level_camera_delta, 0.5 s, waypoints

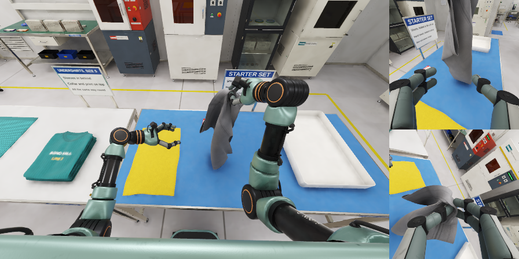R 149 354 473, -32 55 77, 41 -65 64, 0, tips 0 -10 143, 12 6 144, -12 6 144. L -94 562 411, 84 41 36, 37 6 -93, 66, tips 0 42 145, 12 -41 146, -12 -41 146. Base. Head 1 51. Camera 898, 0 78 62, 100 0 0

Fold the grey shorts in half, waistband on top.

R492497502500499505500t500516492i500490495m500491496 L501486492498497488505t500501500i500498500m500499500 B500500500
